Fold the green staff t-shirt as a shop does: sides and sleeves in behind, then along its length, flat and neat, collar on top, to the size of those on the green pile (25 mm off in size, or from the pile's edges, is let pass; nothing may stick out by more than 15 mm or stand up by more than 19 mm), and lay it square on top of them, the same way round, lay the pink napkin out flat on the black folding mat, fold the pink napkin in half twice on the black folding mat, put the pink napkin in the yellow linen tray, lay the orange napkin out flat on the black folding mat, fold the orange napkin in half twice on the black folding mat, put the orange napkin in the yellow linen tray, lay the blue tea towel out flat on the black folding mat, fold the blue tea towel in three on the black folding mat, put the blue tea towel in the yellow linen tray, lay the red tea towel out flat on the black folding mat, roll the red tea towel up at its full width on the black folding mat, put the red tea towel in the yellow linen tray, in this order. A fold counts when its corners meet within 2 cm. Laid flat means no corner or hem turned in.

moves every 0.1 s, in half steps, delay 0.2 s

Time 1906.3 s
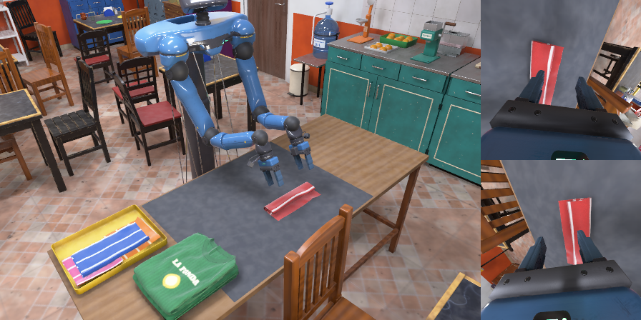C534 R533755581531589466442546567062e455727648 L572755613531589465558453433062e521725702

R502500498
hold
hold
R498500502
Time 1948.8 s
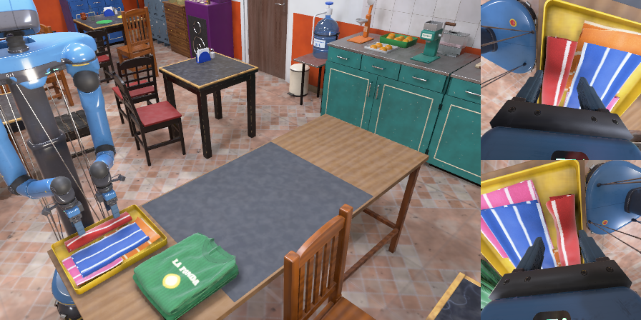C534 R317769531506600494435508575068e246736570 L346770557505600494565492425068e322736634

R492444510486500488500 L492444510486500488500
R494456506486500488500 L494456508486500488500
R496470504486500490500 L498470504486500488500
R500484502492500494500 L500486502
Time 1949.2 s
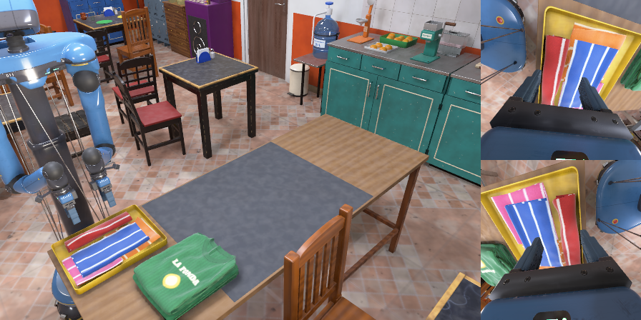C534 R314756533515597483436523574074e241736572 L344756559515597483564477426074e320736638

R500496500498500498500 L500496500
L500500500500500500500
hold
hold
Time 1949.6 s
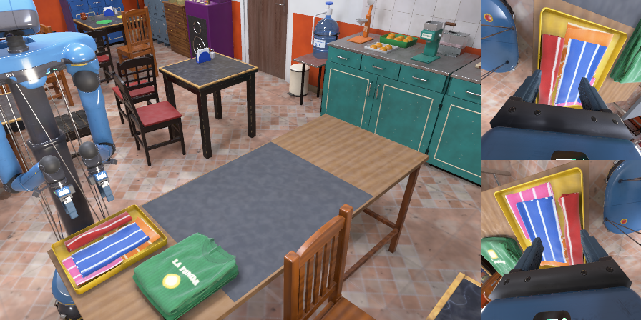C534 R314752534520595477438531572074e238736573 L344752560520595477562469428074e319736641

hold
hold
hold
hold
